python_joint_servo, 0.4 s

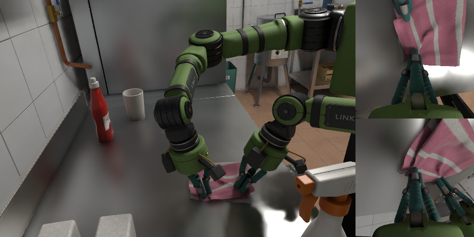R joints 84 51 -98 77 -77 81 -83, 495 -290 17, -18 19 -97, -95 -30 12, 6. L joints 79 -11 -98 78 66 -63 66, 430 -225 21, 22 -35 -91, -51 -84 19, 6. Torso joints 721. Camera 888 3 476, -65 -60 -46, -65 76 -7
right.servo_j([1.464, 0.888, -1.710, 1.347, -1.336, 1.421, -1.447])
right.gripper.move(0.006)
left.servo_j([1.380, -0.188, -1.703, 1.369, 1.150, -1.094, 1.144])
left.gripper.move(0.006)
torso.move(0.721)

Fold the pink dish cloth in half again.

right.servo_j([1.450, 1.015, -1.657, 1.449, -1.303, 1.314, -1.479])
left.servo_j([1.481, -0.323, -1.821, 1.390, 0.994, -1.241, 1.299])
left.gripper.move(0.001)
